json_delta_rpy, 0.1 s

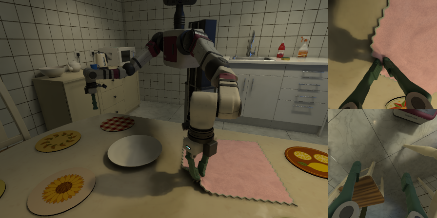R 562 -211 761, 0 0 -100, 0 100 0, 100. L 324 634 790, 0 0 -100, -98 -21 0, 4. Camera 572 964 1149, -37 -85 -37, -92 40 -1

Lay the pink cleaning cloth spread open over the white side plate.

{"left": {"position": {"x": 2.9, "y": 1.2, "z": 16.2}, "grip": 0.00}}
